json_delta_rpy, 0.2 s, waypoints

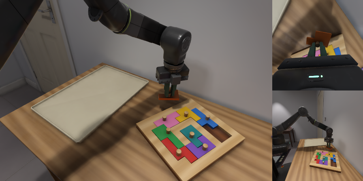R 698 -263 87, 6 2 -100, 63 -78 2, 14. Base. Camera 151 -397 513, 71 37 -60, 45 -89 -2

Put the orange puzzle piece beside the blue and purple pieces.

{"arm": {"position": {"x": -21.9, "y": -57.9, "z": 1.0}, "rotation": {"roll": 1.3, "pitch": -0.7, "yaw": -16.5}, "grip": 0.00}, "base": {"forward": -0.4, "left": -0.7, "turn_left": 0.0}}
